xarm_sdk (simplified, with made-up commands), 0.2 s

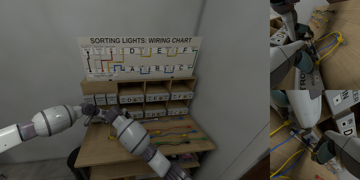R 751 53 80, 11 -44 -89, 99 1 11, 2, tips 22 42 153, 24 72 155, 9 56 78. L 780 217 61, 47 4 -88, -13 99 -2, 1, tips 23 -43 153, 24 -74 156, 9 -56 78. Base. Head 0 29. Camera 156 0 695, 88 0 -48, 0 -100 0
right.set_servo_cartesian([750.5, 53.3, 79.7, 172.9, 26.0, 87.7])
right.set_gripper_position(14)
right.move_thumb(21.9, 41.9, 153.3)
right.move_index(24.0, 72.4, 155.3)
right.move_middle(8.9, 56.0, 78.4)
left.set_servo_cartesian([779.9, 217.3, 61.1, -178.7, 28.0, -172.1])
left.set_gripper_position(11)
left.move_thumb(23.1, -43.1, 153.1)
left.move_index(24.2, -74.0, 155.8)
left.move_middle(8.7, -56.0, 78.4)
base.move(0.0, 0.0, 0.0)
head.move(-0.1, 28.7)

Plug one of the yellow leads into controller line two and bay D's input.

right.set_servo_cartesian([750.9, 53.3, 79.3, 173.0, 26.0, 87.7])
right.set_gripper_position(0)
right.move_thumb(25.0, 57.2, 148.7)
right.move_index(26.5, 56.9, 150.4)
right.move_middle(8.9, 55.9, 78.5)
left.set_servo_cartesian([781.1, 217.7, 60.7, -178.8, 28.1, -172.1])
left.set_gripper_position(0)
left.move_thumb(24.1, -60.2, 147.6)
left.move_index(26.7, -56.0, 149.3)
left.move_middle(8.7, -55.3, 79.0)
base.move(0.1, 0.0, 0.0)
